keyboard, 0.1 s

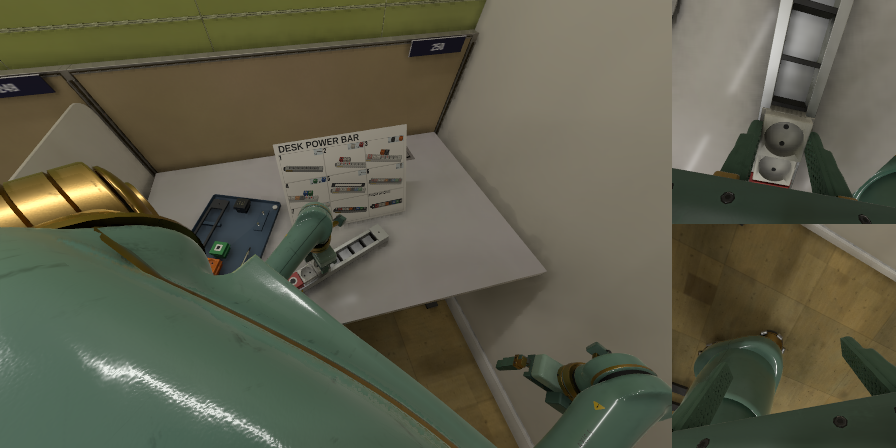R 436 623 -11, 0 100 0, 80 0 -61, 110. L -47 613 281, 0 100 0, 55 0 -84, 43. Base. Head 37 56. Camera 1424, 0 83 56, 100 0 0

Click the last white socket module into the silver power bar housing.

L> d1 f7 w1 x10
